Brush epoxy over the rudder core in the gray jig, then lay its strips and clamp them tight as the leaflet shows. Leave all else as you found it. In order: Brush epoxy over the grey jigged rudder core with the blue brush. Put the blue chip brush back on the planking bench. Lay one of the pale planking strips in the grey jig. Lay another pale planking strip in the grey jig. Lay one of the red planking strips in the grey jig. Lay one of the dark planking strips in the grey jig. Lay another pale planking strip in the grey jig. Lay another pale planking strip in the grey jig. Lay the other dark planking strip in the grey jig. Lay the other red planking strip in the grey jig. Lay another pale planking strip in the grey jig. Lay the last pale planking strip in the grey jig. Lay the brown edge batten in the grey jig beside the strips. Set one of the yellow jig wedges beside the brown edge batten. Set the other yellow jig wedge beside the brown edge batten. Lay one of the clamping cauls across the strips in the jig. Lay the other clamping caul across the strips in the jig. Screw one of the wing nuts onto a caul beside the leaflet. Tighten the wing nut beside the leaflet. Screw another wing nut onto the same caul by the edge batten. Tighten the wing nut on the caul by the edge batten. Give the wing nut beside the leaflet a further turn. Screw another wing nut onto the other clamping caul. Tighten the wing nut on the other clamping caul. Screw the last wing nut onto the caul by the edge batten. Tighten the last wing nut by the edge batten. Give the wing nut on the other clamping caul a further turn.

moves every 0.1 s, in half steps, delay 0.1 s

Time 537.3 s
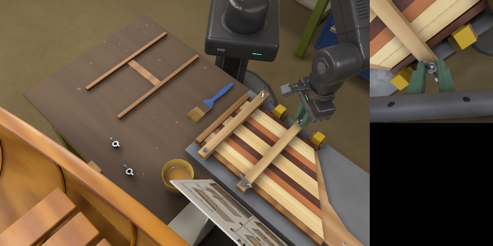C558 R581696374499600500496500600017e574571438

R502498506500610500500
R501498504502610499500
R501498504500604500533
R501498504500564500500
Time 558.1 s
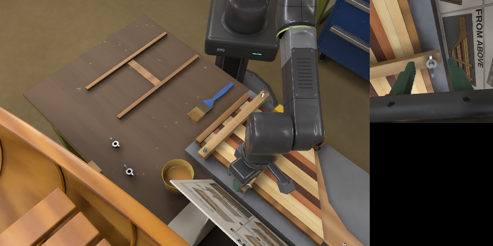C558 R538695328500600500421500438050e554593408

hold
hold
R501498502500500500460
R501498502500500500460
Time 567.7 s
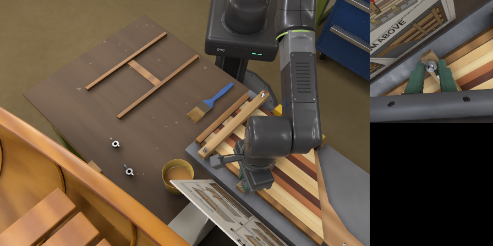C558 R538697328500600500472500596021e554593408

hold
hold
hold
hold
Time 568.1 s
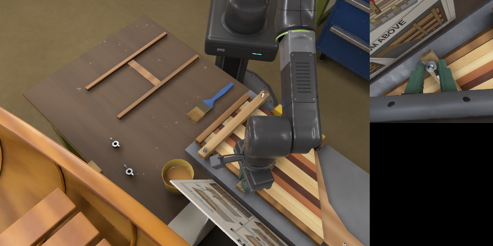C558 R538696328500600500472500596021e554593408

hold
hold
R501498502500506500519
hold
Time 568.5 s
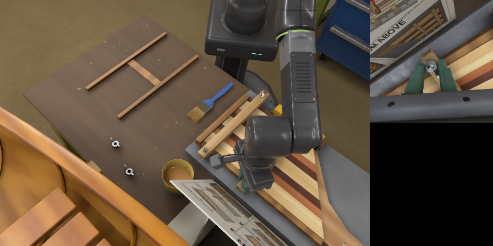C558 R538696328500600500472500596020e554593408

hold
hold
hold
hold
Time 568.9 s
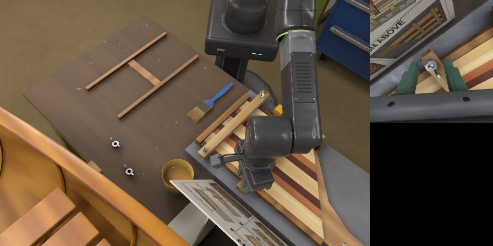C558 R538696328500600500474500597040e554593408

R501490502
R501470502
R490454503
R469458507500496500500
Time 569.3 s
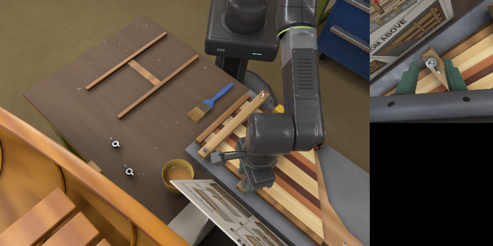C558 R538691328500600500475500597040e554591410

R447470511500484500494
R437480511500456500500
R431484513500432500500
R431490513500422500500
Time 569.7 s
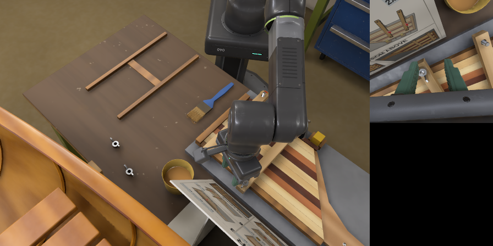C558 R525686330500600500447500585034e548590412

R431494513500422500496
R430496511500422500500
R429498512500422500500
R429500514500422500500
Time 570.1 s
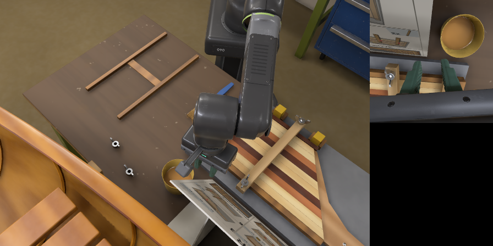C558 R509685332500600500409500540030e540590412

R431502513500424500500
R431506513500424500500
R431512513498422501500
R433516513498422501500
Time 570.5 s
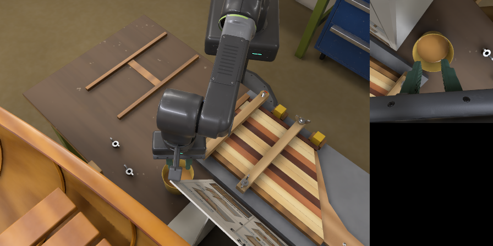C558 R494687335501600500401501483030e532593412

R435520512501422502500
R437526511501422502500
R439532513500422500500
R441536512500422500500
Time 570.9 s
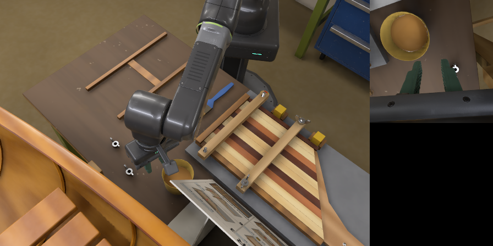C558 R479693337501600501428501431030e524598410

R443536512498428501500
R445536511498442501500
R453532509500458500500
R462524506501480502500
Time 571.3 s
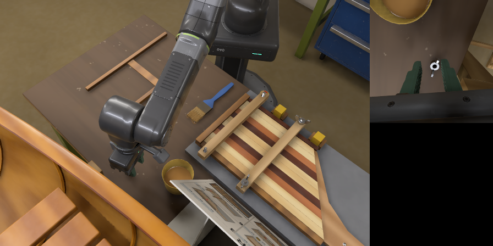C558 R467701339501600501464501407030e517605408

R476514505499494502500
R491506505
hold
R502498501
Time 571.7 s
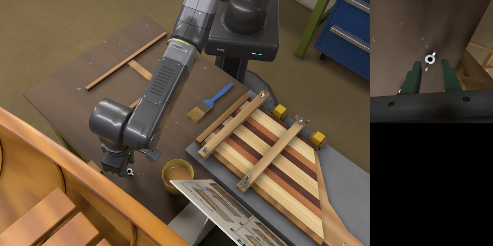C558 R464704340500600500467500406030e515606407

hold
hold
hold
R504498501
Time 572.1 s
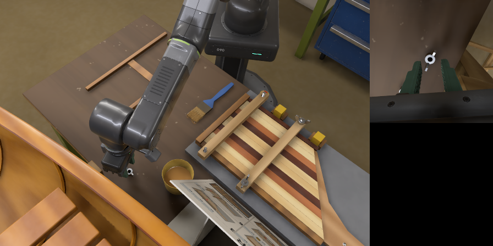C558 R464704340500600500467500406030e515606407

hold
R504498501
hold
hold
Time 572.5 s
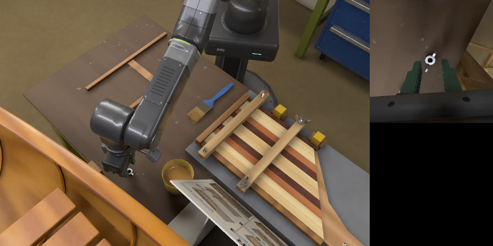C558 R464704340500600500467500406030e515606407

hold
hold
hold
hold
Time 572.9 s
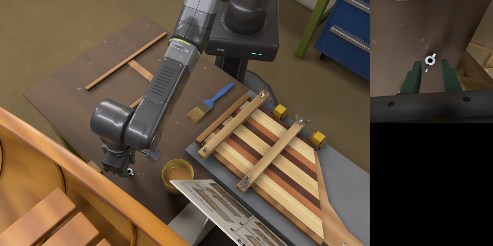C558 R464704340500600500467500406030e515606407

hold
hold
hold
hold
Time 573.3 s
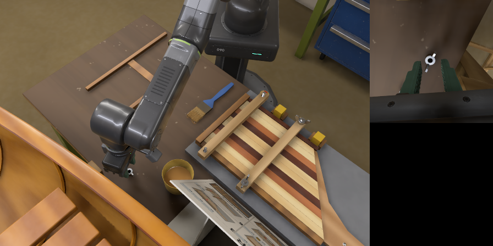C558 R464704340500600500467500406030e515606407

hold
hold
hold
hold
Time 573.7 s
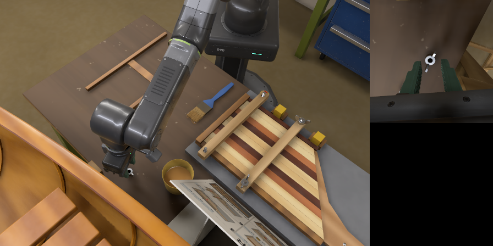C558 R464704340500600500467500406030e515606407

hold
hold
hold
hold
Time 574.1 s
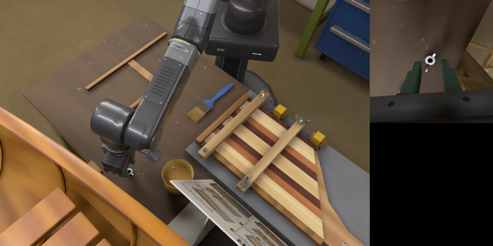C558 R464704340500600500467500406030e515606407

hold
hold
hold
hold
